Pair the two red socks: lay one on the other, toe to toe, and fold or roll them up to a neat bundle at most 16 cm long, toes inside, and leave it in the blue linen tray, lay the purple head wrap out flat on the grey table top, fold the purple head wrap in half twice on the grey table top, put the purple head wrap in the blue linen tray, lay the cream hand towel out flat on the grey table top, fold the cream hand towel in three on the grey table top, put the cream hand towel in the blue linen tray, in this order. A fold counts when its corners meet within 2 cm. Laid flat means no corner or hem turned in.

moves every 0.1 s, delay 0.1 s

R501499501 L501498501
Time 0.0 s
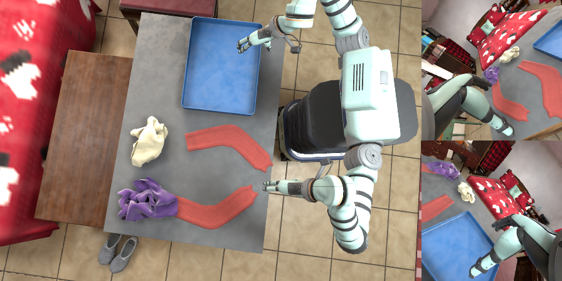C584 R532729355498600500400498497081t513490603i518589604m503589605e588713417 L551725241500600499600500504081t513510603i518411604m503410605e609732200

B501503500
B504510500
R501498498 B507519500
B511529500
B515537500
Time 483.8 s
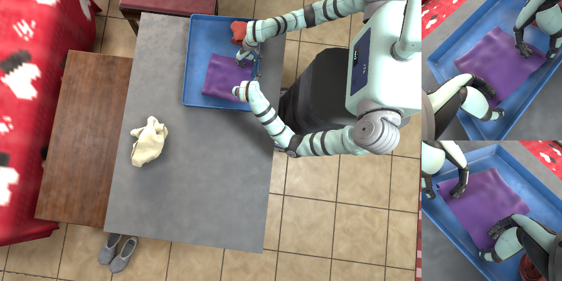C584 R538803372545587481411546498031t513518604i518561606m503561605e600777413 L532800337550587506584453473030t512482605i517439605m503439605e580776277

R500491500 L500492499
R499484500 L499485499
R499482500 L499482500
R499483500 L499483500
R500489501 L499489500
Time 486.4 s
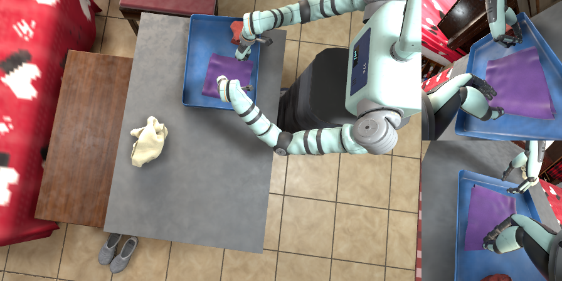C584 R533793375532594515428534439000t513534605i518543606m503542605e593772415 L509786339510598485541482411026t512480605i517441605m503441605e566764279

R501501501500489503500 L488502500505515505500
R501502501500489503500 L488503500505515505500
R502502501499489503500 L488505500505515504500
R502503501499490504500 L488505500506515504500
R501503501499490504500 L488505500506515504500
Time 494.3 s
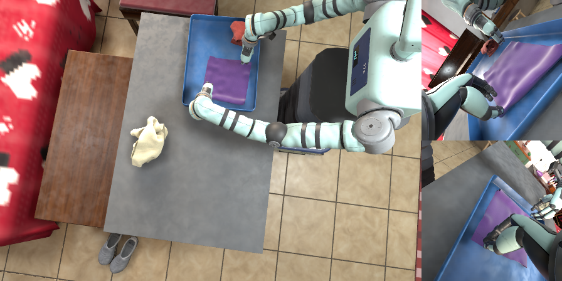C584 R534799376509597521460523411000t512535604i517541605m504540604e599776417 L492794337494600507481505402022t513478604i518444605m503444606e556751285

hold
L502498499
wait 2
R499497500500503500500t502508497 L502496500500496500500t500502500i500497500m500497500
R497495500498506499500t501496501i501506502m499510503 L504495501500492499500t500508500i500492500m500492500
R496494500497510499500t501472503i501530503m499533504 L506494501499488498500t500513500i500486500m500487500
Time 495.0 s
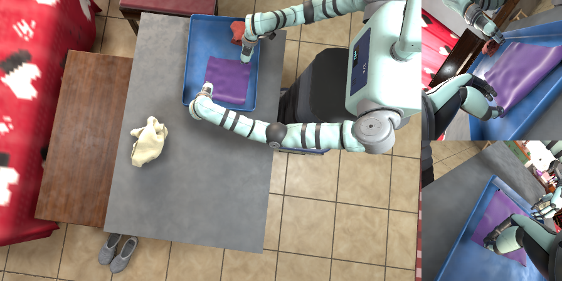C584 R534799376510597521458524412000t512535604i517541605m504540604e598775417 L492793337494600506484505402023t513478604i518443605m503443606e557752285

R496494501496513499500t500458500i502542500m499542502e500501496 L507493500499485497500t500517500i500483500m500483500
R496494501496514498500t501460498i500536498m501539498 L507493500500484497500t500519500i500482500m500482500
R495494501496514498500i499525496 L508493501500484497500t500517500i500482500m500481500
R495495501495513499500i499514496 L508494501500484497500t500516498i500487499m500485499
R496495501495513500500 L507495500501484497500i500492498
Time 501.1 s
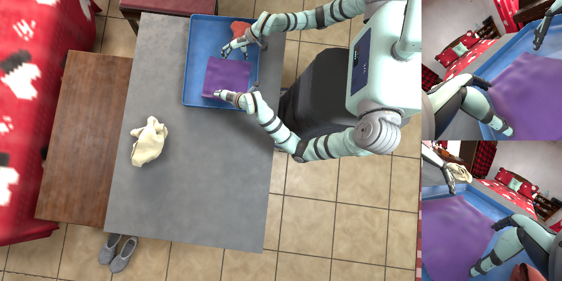C584 R521799378491594466400493506081t513490603i517585605m504590605e614783415 L512795333501598520597504474081t513510603i518412605m503411605e587780273

R500508498500499500500 L502510499501500500500
R500509498 L502509500
R500509499500499500500 L501509500
R501508499500499500500 L501509499
L501505499
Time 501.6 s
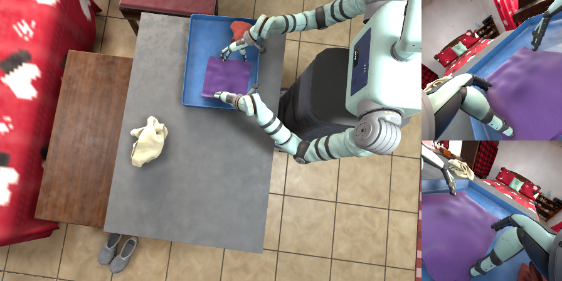C584 R521805377492594466400493504081t513490603i517585605m504590605e615783415 L512801333501598521597504474081t513511603i518412605m503411605e589781272

R501500500
hold
Lm500500501
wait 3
L500499500
hold
hold
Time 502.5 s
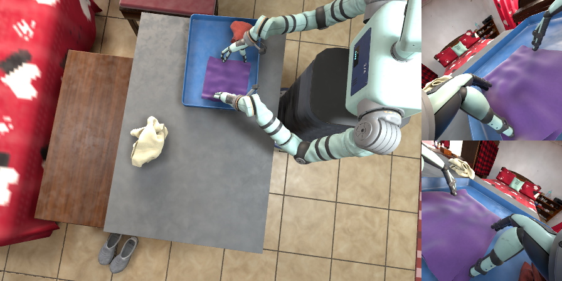C584 R521806377492594466400493504081t513490603i517585605m504590605e615783415 L512803333501598521597504474081t513511603i518412605m504410606e590781271

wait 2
Lm499501500
R500499499
R500500499 L501500500m499501499
R501501500 L501501500
R501502500
R501502500 L501501499
R501502500t499499500m499500500
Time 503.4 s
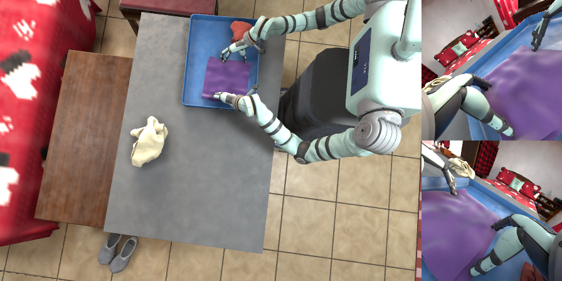C584 R520806377492594466400493504081t513490603i517585605m504590605e615784415 L512803333501598521597505474081t513511603i518412605m503410604e590781271

Lm500501501
L500501500
hold
Rt498500500m498499501 L500501500
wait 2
R500502499 Lm499502501
R499502498t498500500m498498500
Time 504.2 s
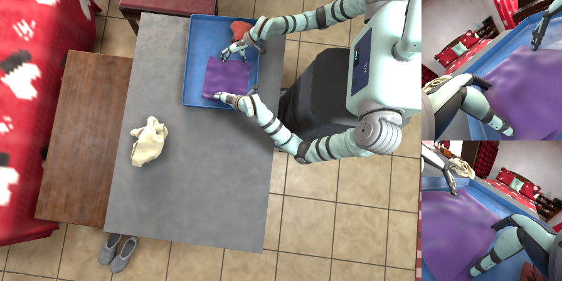C584 R521806377492594466400493504081t513489603i517585605m504590605e615783415 L512803333501598521596505474081t513511603i518412605m504410605e590781271

R499502497t498500500 Lm498502501
R499501496
R499501496t499501500
R498501496m500499501
R498501496t500502501 Lm499502501
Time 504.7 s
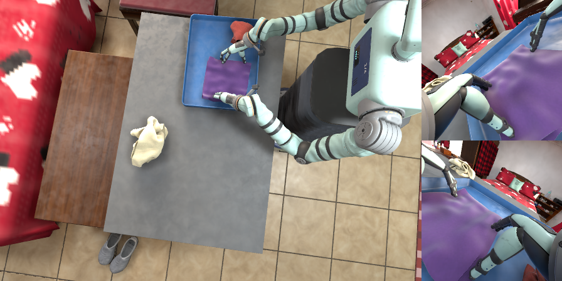C584 R520806376492594466400493504081t512488603i517585605m502589605e614783414 L512803333500598521596505474081t513511603i518412605m503410605e590781271

R499501496
R499501496m500499501 Lt500499500
R498501495
Rm501499501
Rt501502500m501499500
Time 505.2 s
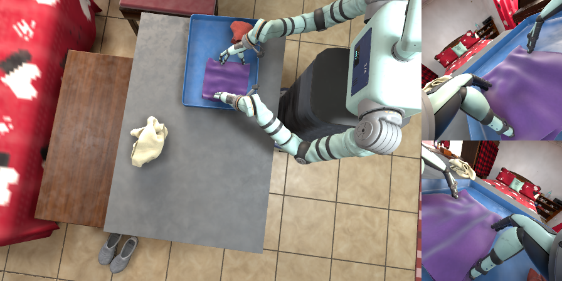C584 R519806374492594466400493504081t512489603i517585605m503590606e613783413 L512803333500598521596505474081t513511603i518412605m503410605e590781271

hold
hold
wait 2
Rt500502500
Lt500499500
Rt500502500 Lt500498500
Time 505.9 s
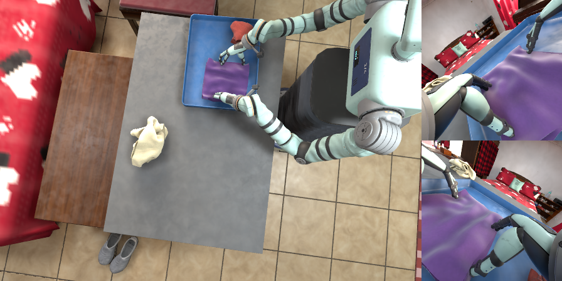C584 R519806374492594466400493504081t513491603i517586605m504590605e613783413 L512803333500598521596505474081t513511603i518412605m503410605e590781271

Rt500503501
Rt500504501 Lt501498500
Lt501498500
Rt500503501 Lt501497501
Rt500502500m499498500
Lm499503501
Lt500498500
hold
hold
Rm500499501
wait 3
Lt499499500
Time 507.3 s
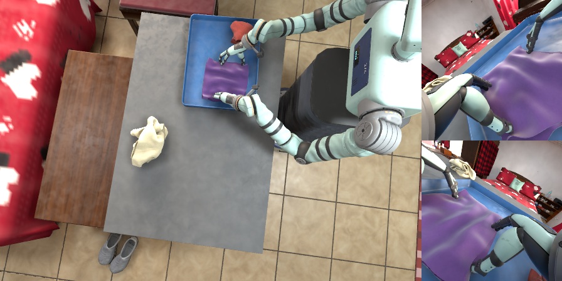C584 R519806374492594466400493504081t514494603i517587605m504590605e613783413 L512803333500598521596505474081t513506603i518412605m503410605e590781271

hold
Rt499501500 Lm499503500
hold
hold
Lm499502501
hold
hold
Rm499498500
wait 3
Rt499501501m499499501
hold
hold
L501501499
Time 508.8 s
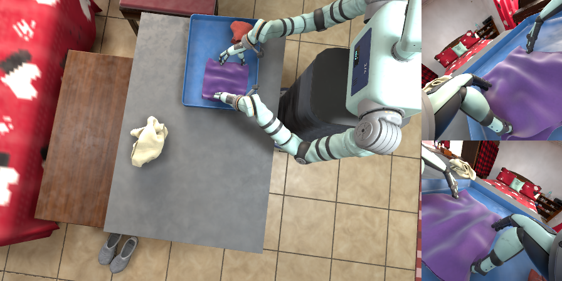C584 R519806374492594466400493504081t513494604i517587605m503590605e613783413 L512803333500598521596505474081t513506603i518412605m503410605e590781271

L500501498
Rm500499500 L500501497
Rt498500499 L500501497m499503501
L500501497
hold
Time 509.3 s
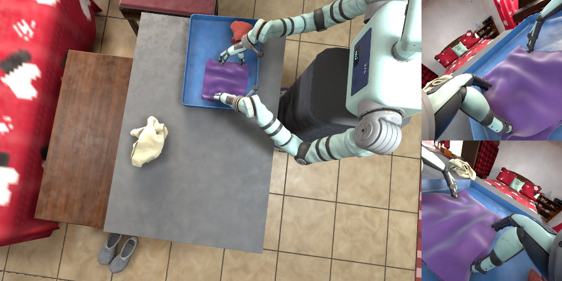C584 R519806374492594466400493504081t513494604i517587605m503590605e613783413 L512803332500598521596505474081t513506603i518412605m504410605e590781271

L500500498
Rt499500500 L500500497
hold
R501501499 L501501499t500503501
hold
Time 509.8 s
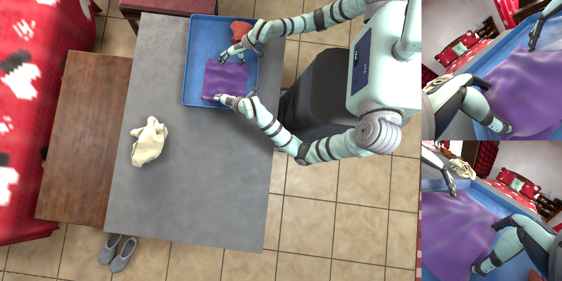C584 R519806374492594466400493504081t513494603i517587605m503590605e613783413 L512803331500598521596505474081t513506603i518412605m504411605e590781270

Lt500504500
Lt500503499
hold
Lt499502499
Lt499502499m498503500
hold
